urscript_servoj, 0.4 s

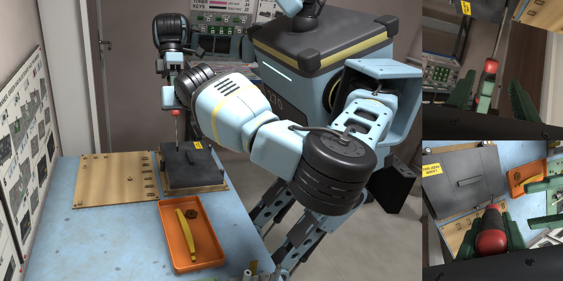R joints 106 40 -67 116 -81 78 -103, 431 -59 1065, 2 53 -85, 1 85 53, 29. L joints 113 45 -84 117 -66 44 152, 433 13 1075, -1 -82 -57, 100 -1 0, 50. Torso joints 433. Base. Camera 599 758 1399, -30 -82 -48, -95 29 9
servoj([1.8456, 0.6918, -1.1677, 2.0322, -1.4131, 1.3570, -1.7912]) # right
rq_move(187) # right
servoj([1.9649, 0.7806, -1.4646, 2.0370, -1.1450, 0.7627, 2.6592]) # left
rq_move(140) # left
set_torso([0.433])
set_base([0.000, 0.000, 0.0000])

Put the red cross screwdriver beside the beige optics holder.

rq_move(255) # right
servoj([1.9506, 0.6682, -1.5279, 2.0192, -1.2626, 0.6695, 2.7578]) # left
set_base([0.000, 0.000, -0.0001])
